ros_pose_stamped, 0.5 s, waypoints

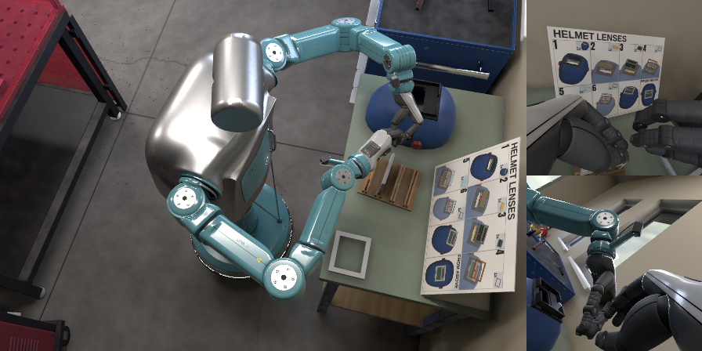R 486 140 1115, 42 54 -73, 24 70 67, 19, tips 16 29 125, 21 64 125, 4 64 125. L 492 170 1085, -20 -76 -62, -94 -3 33, 0, tips 15 -40 125, 21 -52 126, 4 -51 125. Base. Camera 455 -509 2244, -21 35 -91, 92 39 -6
right_pose: {position: {x: 0.4859, y: 0.1399, z: 1.1145}, orientation: {x: 0.192, y: 0.909, z: 0.333, w: 0.161}}
right_gripper: {position: 0.0193}
right_thumb: {thumb_x: 0.0155, thumb_y: 0.0294, thumb_z: 0.1245}
right_index: {index_x: 0.0214, index_y: 0.0637, index_z: 0.1254}
right_middle: {middle_x: 0.0044, middle_y: 0.0636, middle_z: 0.1254}
left_pose: {position: {x: 0.4915, y: 0.1703, z: 1.0849}, orientation: {x: 0.692, y: -0.577, z: 0.186, w: 0.392}}
left_gripper: {position: 0.0000}
left_thumb: {thumb_x: 0.0154, thumb_y: -0.0402, thumb_z: 0.1245}
left_index: {index_x: 0.0212, index_y: -0.0517, index_z: 0.1259}
left_middle: {middle_x: 0.0043, middle_y: -0.0505, middle_z: 0.1252}
base: {forward: 0.0000, left: 0.0000, turn_left: 0.000}

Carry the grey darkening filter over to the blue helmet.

right_pose: {position: {x: 0.4748, y: 0.1253, z: 1.1321}, orientation: {x: 0.198, y: 0.908, z: 0.334, w: 0.158}}
right_gripper: {position: 0.0194}
right_thumb: {thumb_x: 0.0155, thumb_y: 0.0292, thumb_z: 0.1245}
right_index: {index_x: 0.0213, index_y: 0.0638, index_z: 0.1254}
right_middle: {middle_x: 0.0044, middle_y: 0.0637, middle_z: 0.1254}
left_pose: {position: {x: 0.4936, y: 0.1780, z: 1.0912}, orientation: {x: 0.692, y: -0.577, z: 0.186, w: 0.392}}
left_gripper: {position: 0.0515}
left_thumb: {thumb_x: 0.0150, thumb_y: -0.0074, thumb_z: 0.1250}
left_index: {index_x: 0.0229, index_y: -0.0862, index_z: 0.1265}
left_middle: {middle_x: 0.0043, middle_y: -0.0834, middle_z: 0.1259}
base: {forward: -0.0001, left: -0.0002, turn_left: 0.000}
